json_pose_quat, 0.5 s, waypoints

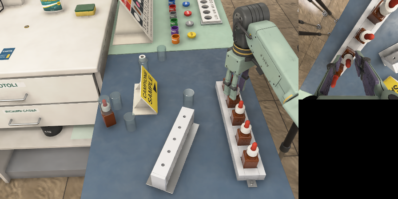R 465 6 97, 0 0 -100, 83 55 0, 38. Base. Camera 697 639 715, 5 -70 -71, -100 1 -8
{"arm": {"position": [0.465, 0.006, 0.097], "rotation": [0.001, 0.474, 0.881, 0.001], "gripper": 0.038}, "base": [0.000, 0.000, 0.000]}

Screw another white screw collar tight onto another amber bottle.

{"arm": {"position": [0.464, 0.006, 0.097], "rotation": [-0.001, 0.072, 0.997, -0.002]}}
